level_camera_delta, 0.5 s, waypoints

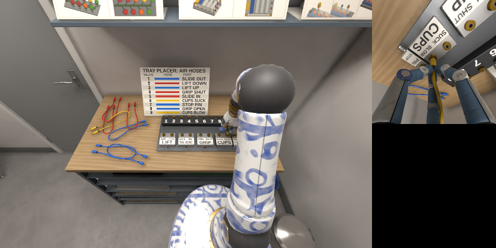R 233 635 496, 7 99 14, -25 -12 96, 4, tips 0 -11 147, 8 5 148, -9 2 147. Base. Head 0 50. Camera 732, 0 77 64, 100 0 0

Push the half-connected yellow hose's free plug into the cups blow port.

R500498501500500500496t500505500i498499498m502502499 B500500500
